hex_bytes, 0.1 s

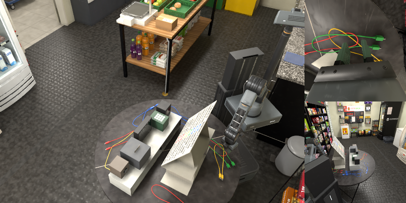R 538 1446 969, 13 99 10, 60 0 -80, 33. Base. Camera 1535, 1 72 70, 100 -1 0

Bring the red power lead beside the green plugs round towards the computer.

7DC8148788038BC7E6C62800800800
